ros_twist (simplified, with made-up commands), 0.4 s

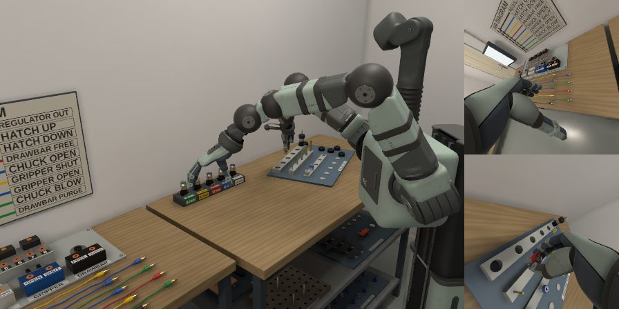R 271 -688 978, -1 1 -100, -27 -96 -1, 14, tips 13 25 104, 20 52 106, 5 51 105, -9 36 47. L 570 72 1155, 0 0 -100, -100 0 0, 81, tips 13 10 103, 18 -89 104, 3 -89 105, -11 -90 102. Base. Camera 508 998 1579, 1 -94 -35, -100 0 -3

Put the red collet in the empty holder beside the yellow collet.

right_twist: {linear: {x: 0.241, y: 0.131, z: 0.008}, angular: {x: 0.01, y: -0.01, z: 0.99}}
right_gripper: {position: 0.000}
right_thumb: {thumb_x: 0.000, thumb_y: 0.000, thumb_z: 0.000}
right_index: {index_x: 0.000, index_y: 0.000, index_z: 0.000}
right_middle: {middle_x: 0.000, middle_y: 0.000, middle_z: 0.000}
right_ring: {ring_x: 0.000, ring_y: 0.000, ring_z: 0.000}
left_twist: {linear: {x: 0.000, y: 0.000, z: 0.000}, angular: {x: 0.00, y: 0.00, z: 0.00}}
left_gripper: {position: 0.081}
left_thumb: {thumb_x: 0.000, thumb_y: 0.000, thumb_z: 0.000}
left_index: {index_x: 0.000, index_y: 0.000, index_z: 0.000}
left_middle: {middle_x: 0.000, middle_y: 0.000, middle_z: 0.000}
left_ring: {ring_x: 0.000, ring_y: 0.000, ring_z: 0.000}
cmd_vel: {linear: {x: 0.000, y: 0.000}, angular: {z: 0.000}}
